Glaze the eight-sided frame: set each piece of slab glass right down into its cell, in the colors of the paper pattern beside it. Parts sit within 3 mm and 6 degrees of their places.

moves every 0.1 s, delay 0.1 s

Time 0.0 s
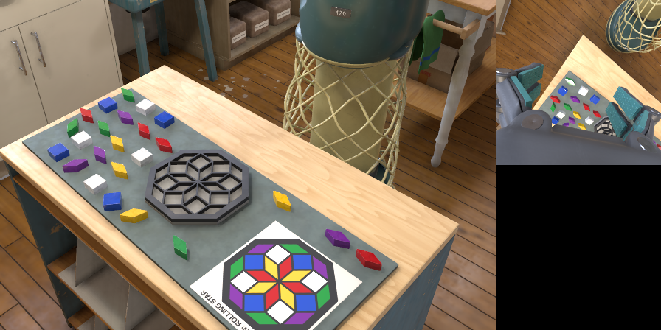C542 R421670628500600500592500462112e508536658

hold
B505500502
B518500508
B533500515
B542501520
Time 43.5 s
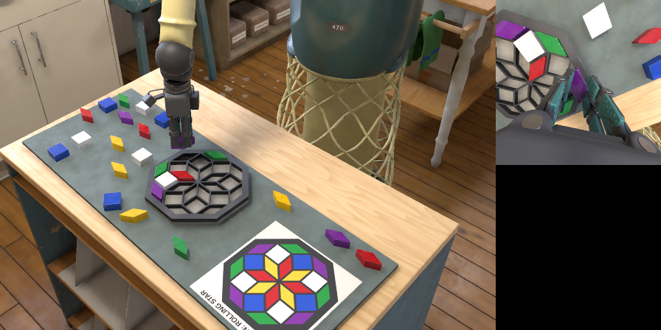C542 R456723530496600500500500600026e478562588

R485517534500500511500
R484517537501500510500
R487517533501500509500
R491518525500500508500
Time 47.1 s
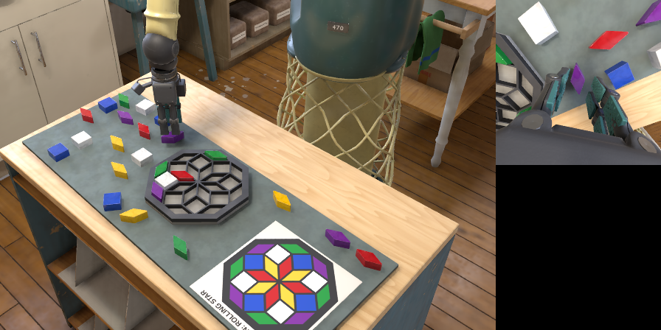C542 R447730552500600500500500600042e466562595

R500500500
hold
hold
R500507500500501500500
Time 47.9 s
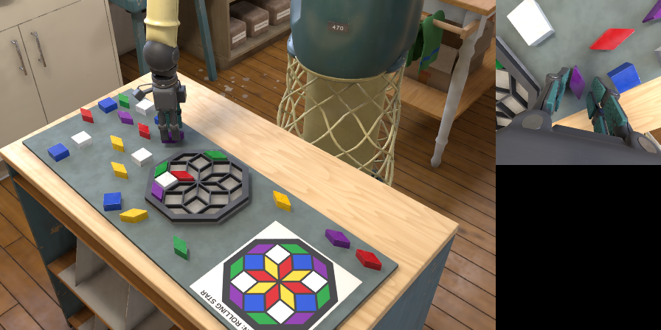C542 R447735552500600500502500600042e464565592

R500502500
hold
R501500500500500500478
R501500500
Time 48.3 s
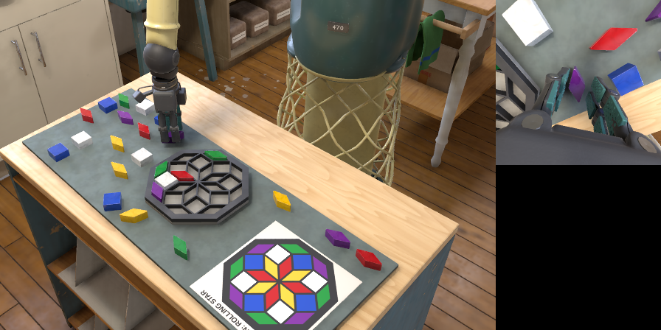C542 R447736552500600500502500600042e464567591

hold
hold
R500498500
R500493500
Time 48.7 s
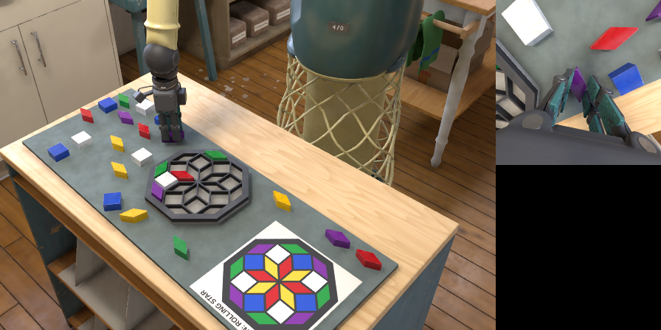C542 R447737552500600500502500600027e464567591

R501486499
R504479494500500500504
R507476486
R510480477500499500500
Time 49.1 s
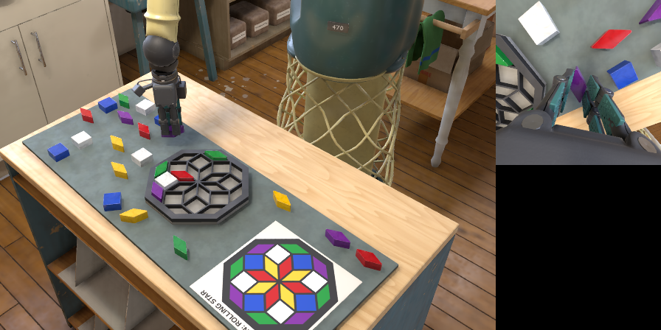C542 R447731551500600500502500600026e466563595

R513486470e518497491
R516494464500499500500e519503482
R518500461e514508478
R516503468500499500500e509509481
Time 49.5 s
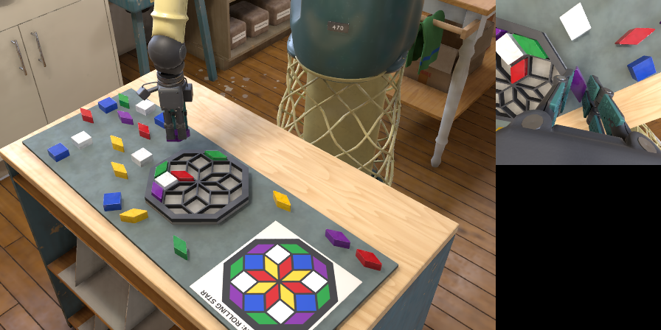C542 R454725536500600500501500600027e473561591

R511503477
R506501488
hold
hold
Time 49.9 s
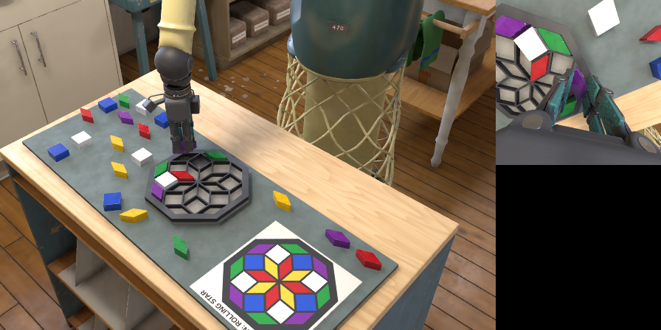C542 R458726527500600501500499600027e477564585

R500500501
hold
hold
R500505499500499500500
R501510499
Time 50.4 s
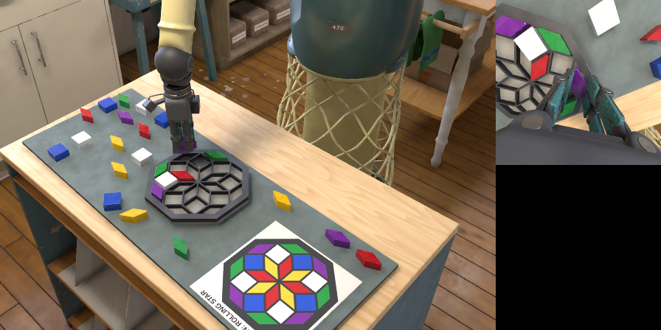C542 R458726528500600500500500600027e476564585

R501512499
R500511500
R500509500
R500508500
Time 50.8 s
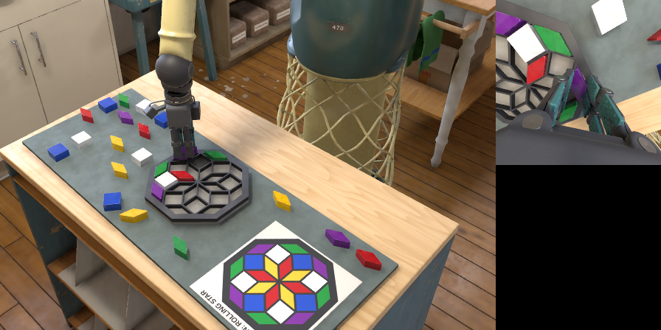C542 R458730527500600500499500600027e475568582

R501507500
R501505500
hold
hold
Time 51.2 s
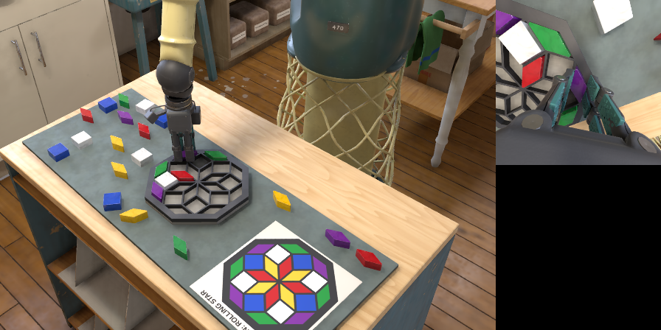C542 R458734527500600500499500600027e474570580

hold
R500501500500500500514
R500501500500500500508
hold
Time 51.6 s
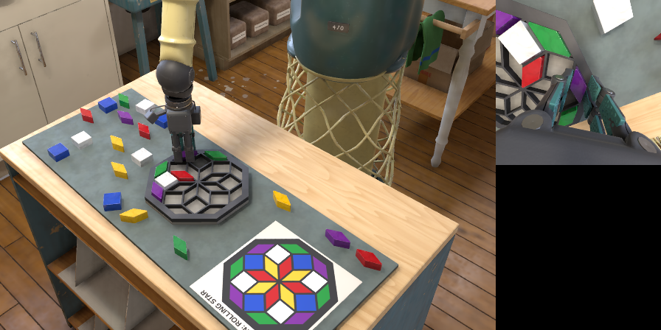C542 R458734527501600500499500600038e474570580

hold
R500498501
R500494500
R499489501
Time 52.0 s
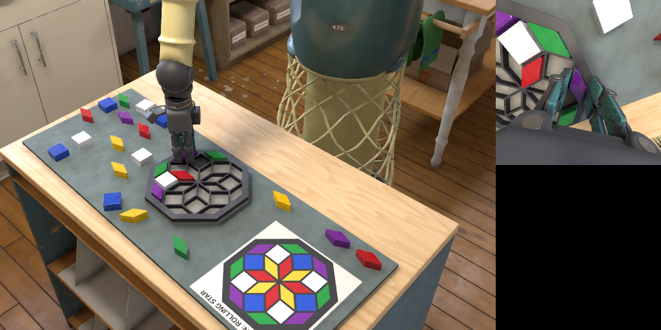C542 R458734527501600500499500600035e474570580

R494485505500501500500
R486485510500503500507
R477489516500505500500
R469496521500507500500e488496514
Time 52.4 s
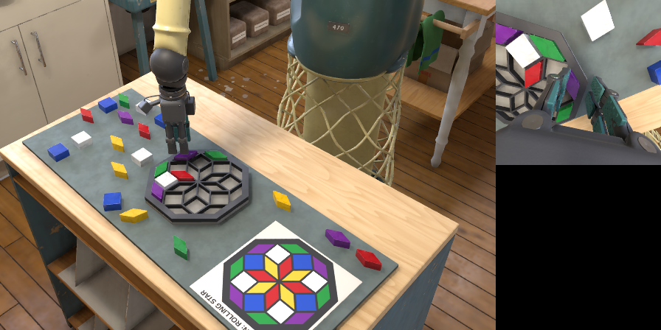C542 R454728530500600500502500600042e473566585

R462499524500507500500e483498515
R458499527500507501500e477500519
R456500530500507501500e475500521
R456500530500507500500e475501520
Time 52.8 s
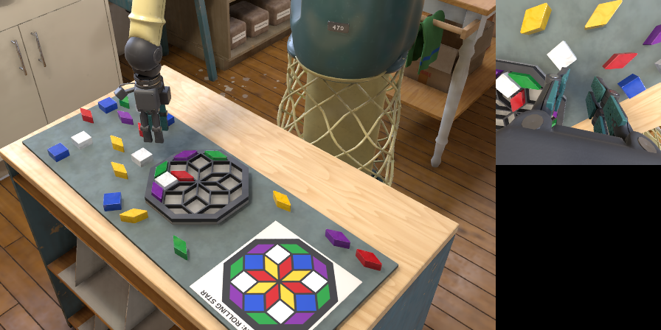C542 R436727541500600500513500599042e464565593

R456500529501507500500e476502521
R456500529501506501500e478503521
R456500530500506501500e479503521
R457499530500507501500e479503521
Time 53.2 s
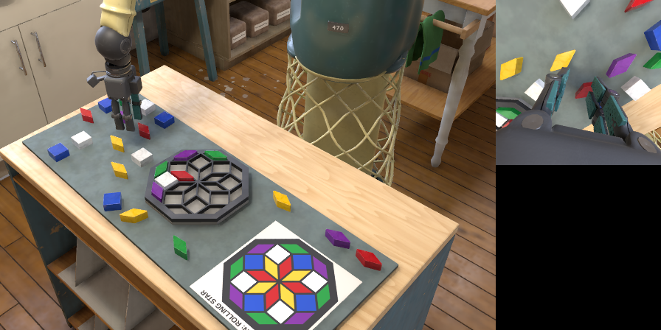C542 R416727555501600500523500597042e453566603

R456499529501507501500e479505521
R456500529501507500500e479507520
R456503529500507500500
R458505529500507501500
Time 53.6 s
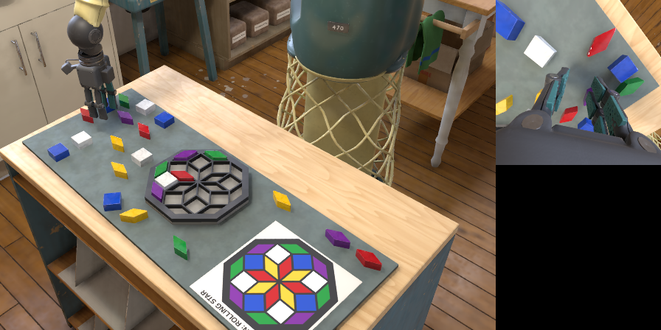C542 R396727568501600500534500594042e442568614

R466506523500506501500
R476505516501505501500
R488503508
hold
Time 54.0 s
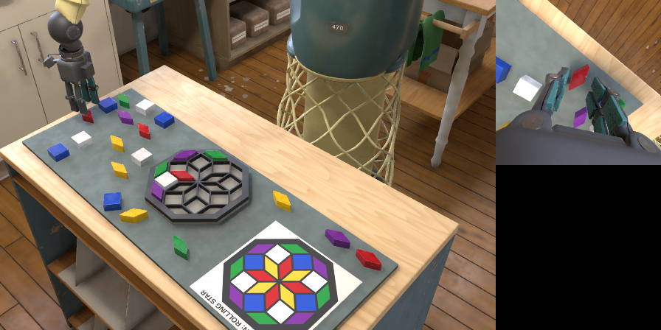C542 R383730577501600500541500591042e434573621

hold
hold
hold
hold
R500507500
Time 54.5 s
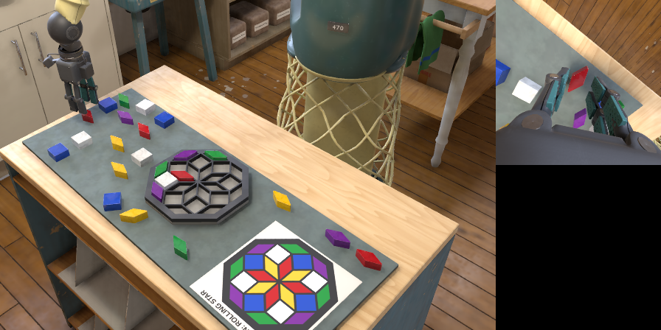C542 R382730577500600500541500591042e434573620

R500513500
R500514500500499500500
R500511500
R501506500
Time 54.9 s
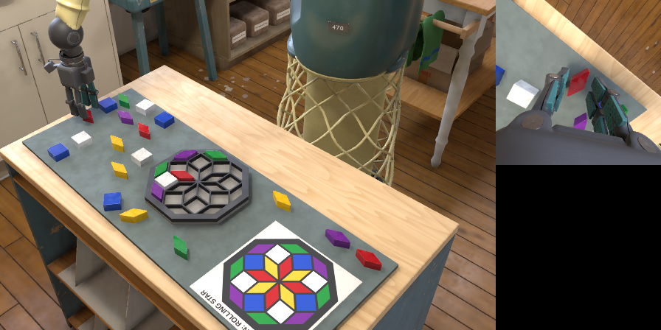C542 R382735577500600501541499591042e432576619

R501502500
hold
hold
R501500501500500500478
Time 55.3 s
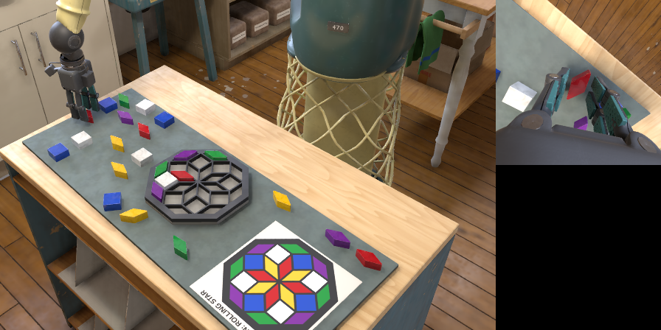C542 R382736577500600500541500591042e431577618

hold
R501499500
hold
R500498500
R500492500
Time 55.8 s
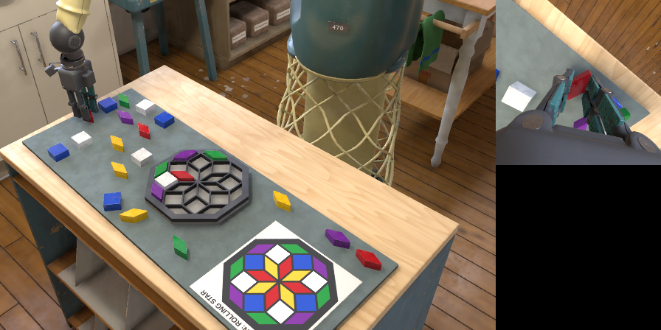C542 R382737577500600500540500591026e431577618

R502485499500501500504
R508479495500504500500
R515476490500507500500e521482493
R523479484500511500500e527483484
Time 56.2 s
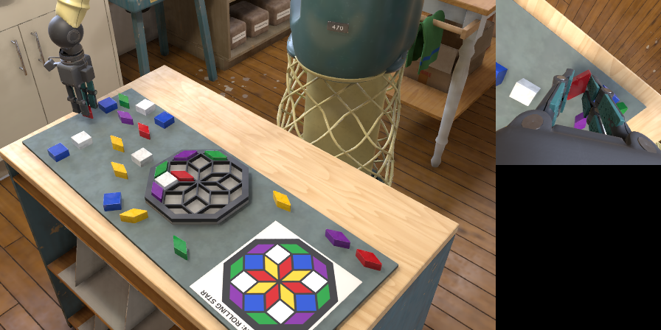C542 R383732577500600500542500591026e434573619

R530486479500513500500
R536493474500514500500
R540497471500514500500
R542499470500514500500
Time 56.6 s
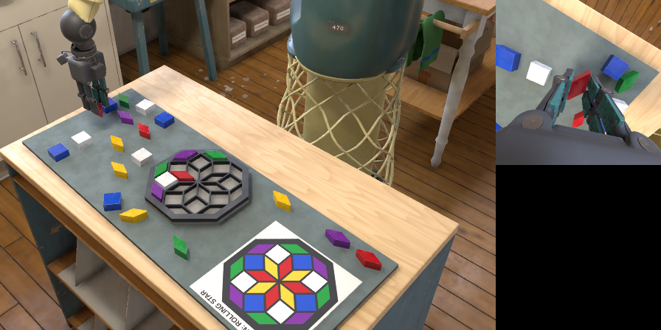C542 R394725569500600500557500582026e446567610

R543500470500515499500
R542499470500515499500
R542499471500514500500e536497470
R542499470500514500500e538498471
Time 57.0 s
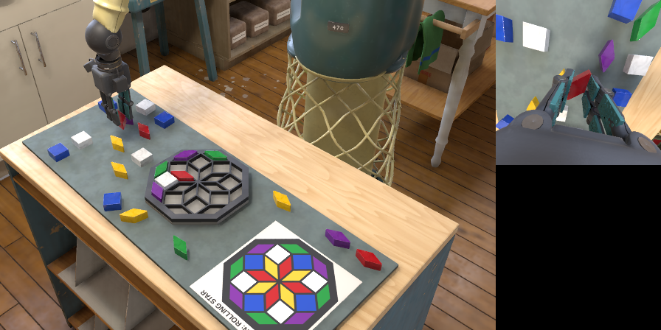C542 R415725554500600500576500565026e461565596

R542499470500514500500e537500474
R543500471500514499500e537501476
R542499470499514499500e538501477
R542499470499514500500e539502479
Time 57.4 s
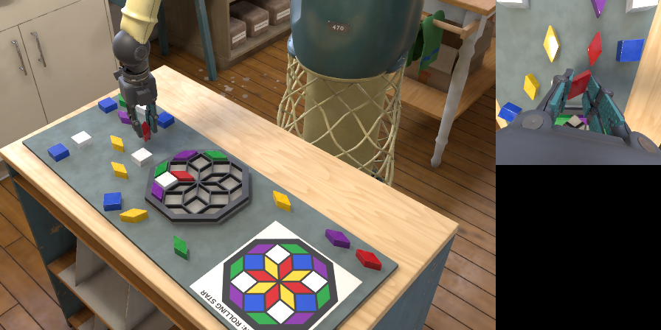C542 R433725541500600501588500547026e479565584

R542499470500514500500e540503480
R542500470500515500500e541505481
R542500470500515499500e542506482
R542500470499514499500e542507483
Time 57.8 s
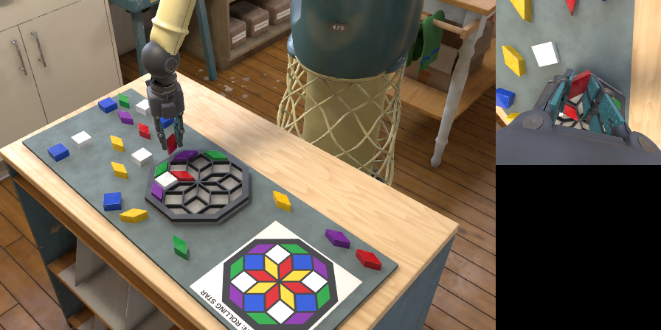C542 R452725528499600501597500526026e498566574

R540501471499513500500e541508485
R533502477500512500500
R523502484500510500500
R512501492500506499500
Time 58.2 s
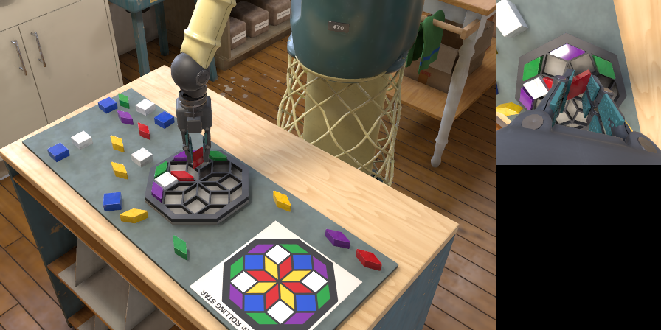C542 R468725517500600500600500508026e516570567

hold
hold
R499500500499500500500
hold
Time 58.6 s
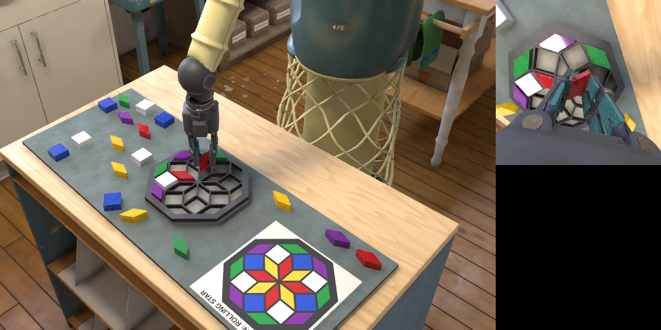C542 R472726514500600501600500500026e519571566

R500502500
R500507500500501500500
R500510499
R500510499500501500500
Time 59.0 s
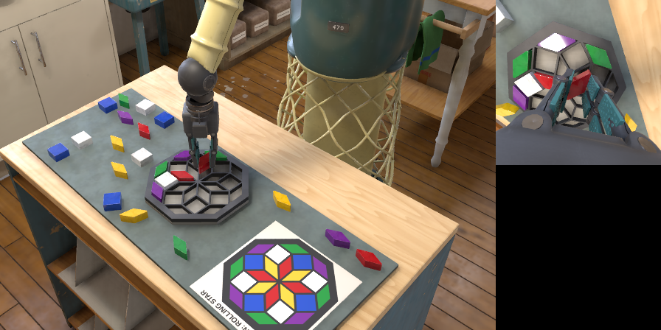C542 R472727513500600500600500500026e518572565

R500510500
R500510500
R500508500
R500505500
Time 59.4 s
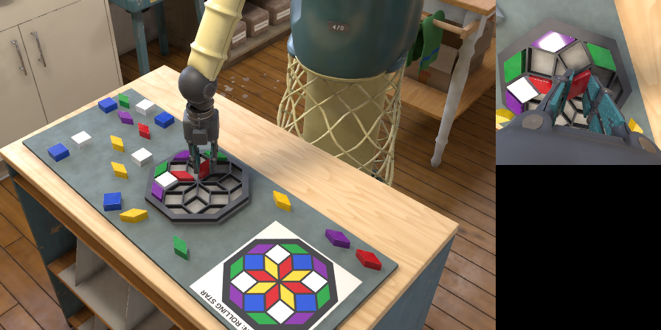C542 R472732513500600500600500499026e516574563

R501503500
hold
hold
hold
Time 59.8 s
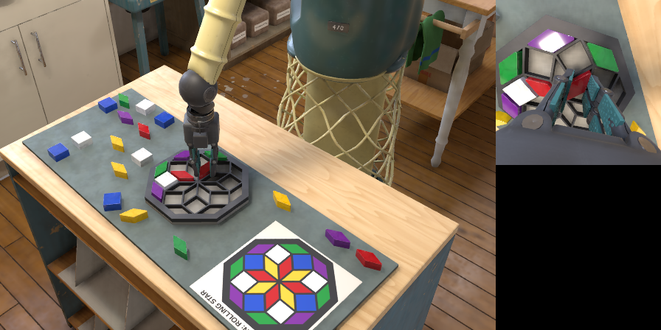C542 R472734513500600500600500499026e515575562

R500500500500500500515
R500500500500500500508
hold
hold
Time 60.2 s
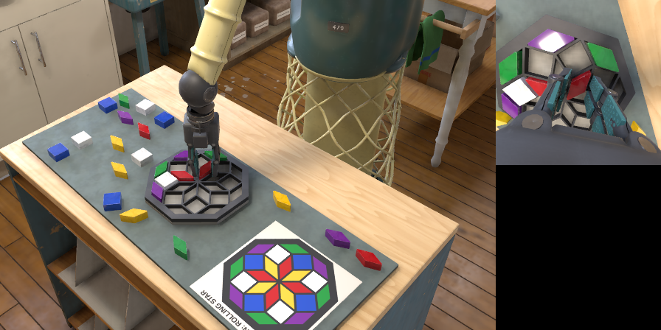C542 R472734513500600500600500499035e515575562

R500497501
R500491501
R498487504500501500500
R494484510500504500500
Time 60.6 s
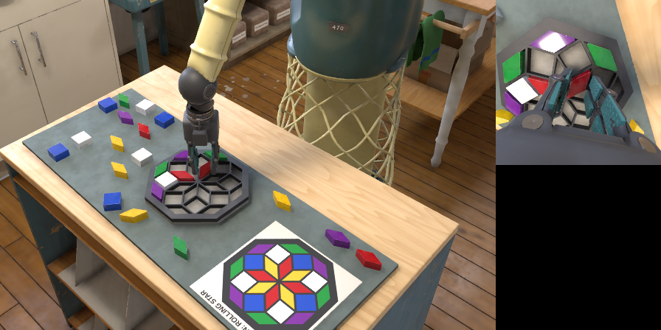C542 R472732513500600500600500499035e515574563

R488487519500506500520e501489510
R483494527500508500500e494491509
R478499533500510500500
R474500540501510500500
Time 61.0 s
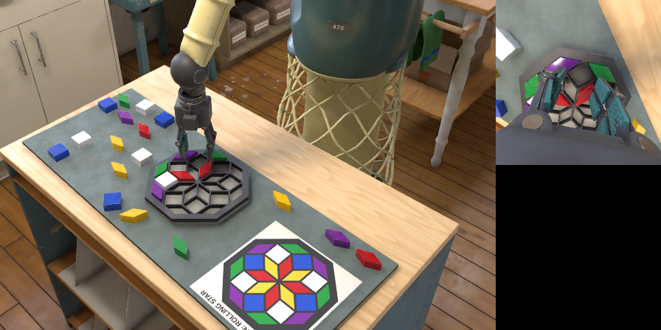C542 R466727523500600499599500488055e515570567

R472500543501509500500
R472499544500509500500
R472500544500510501500
R472500544501510501500e477494513
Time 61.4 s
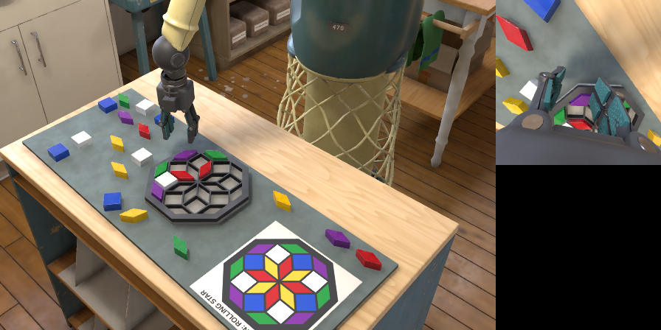C542 R453727542501600499596499474055e502565574

R472500543501510500500e477495514
R472499543501510500500
R472499544501510500500
R472500543500510501500
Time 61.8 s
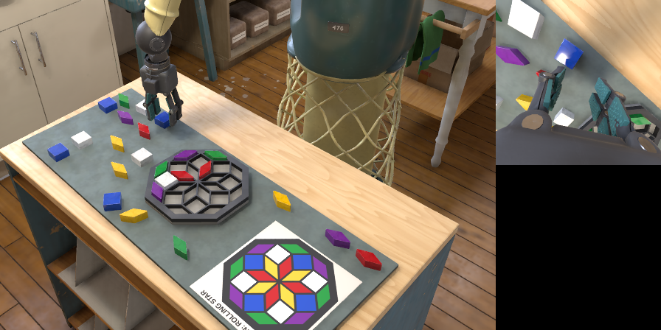C542 R441727561501600500591499459055e490562582

R472502543501509501500
R472503543501509500500
R475505538501509500500
R480506530501508501500
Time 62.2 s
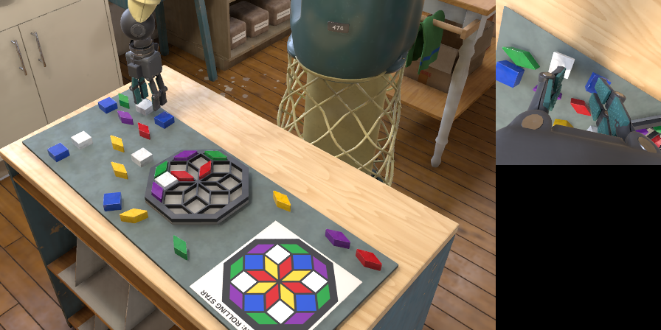C542 R428729580501600500584499446055e475560592

R488505518501506501500e489503503
R496502507e497502498
Re502501496
hold
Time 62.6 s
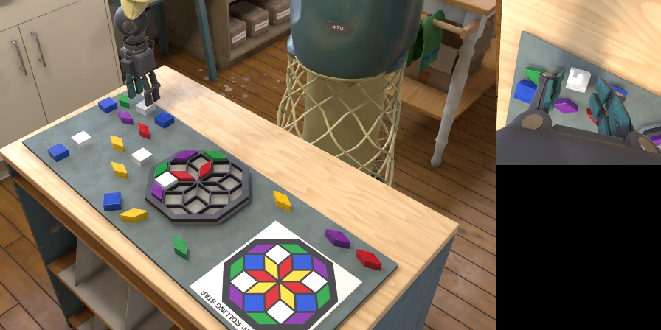C542 R424730587501600500580500440055e468562595

hold
R500506499
R500513499
R500514499
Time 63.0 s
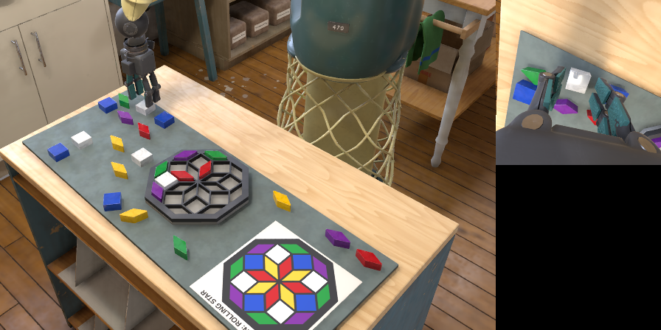C542 R424731587500600500580500440055e467562594

R500511500
R501506501
R501502500
hold
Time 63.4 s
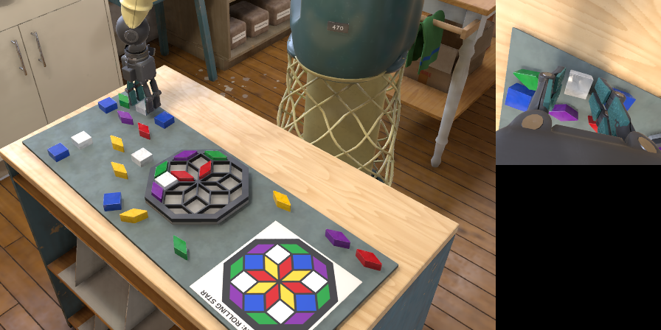C542 R424737587500600500580500441055e463566594

R500500500500500500479
hold
hold
hold
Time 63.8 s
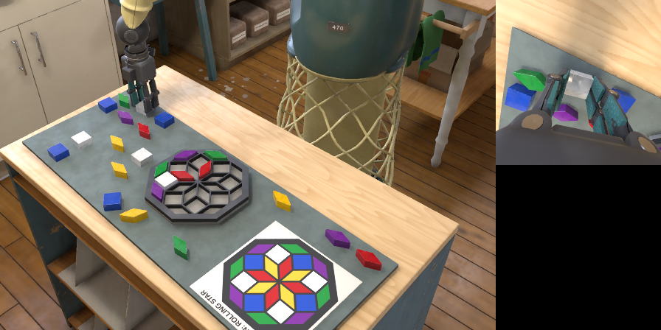C542 R423737587500600500580500441040e462566593

R501498500
R501493500
R501486499
R505479493500501500500
R510475485500502500500
